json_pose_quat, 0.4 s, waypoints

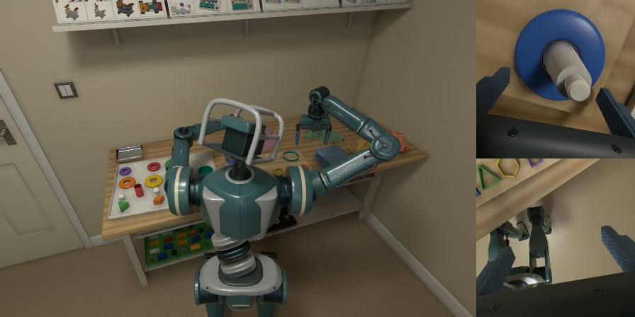R 285 -303 289, 0 0 -100, 0 -100 0, 110. L 516 17 47, -17 -5 -98, -30 95 0, 110. Base. Camera -686 -4 909, 81 1 -59, 1 -100 -1
{"right": {"position": [0.285, -0.303, 0.289], "rotation": [0.000, 1.000, -0.001, 0.000], "gripper": 0.110}, "left": {"position": [0.516, 0.017, 0.047], "rotation": [0.087, 0.151, -0.985, 0.014], "gripper": 0.110}, "base": [0.000, 0.000, 0.000]}

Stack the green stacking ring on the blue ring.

{"left": {"position": [0.516, 0.018, 0.157], "rotation": [0.087, 0.152, -0.984, 0.013]}}
